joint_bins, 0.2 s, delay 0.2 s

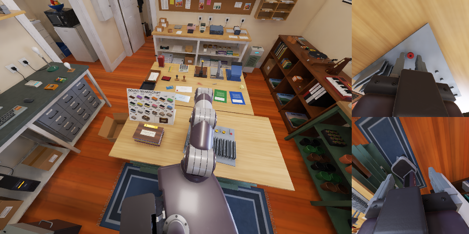R joints 50 10 22 120 0 28 -16, 255 -418 307, 1 -1 -100, -56 -83 0, 94. L joints 70 72 15 75 1 19 39, 209 594 34, 0 0 -100, 94 33 0, 31. Torso joints 908. Base. Head 80 53. Camera -46 74 921, 10 59 -80, 99 -17 0

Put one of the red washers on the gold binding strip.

128 128 128 128 128 128 128 255 128 129 128 127 127 127 129 0 128 128 128 128 128 128
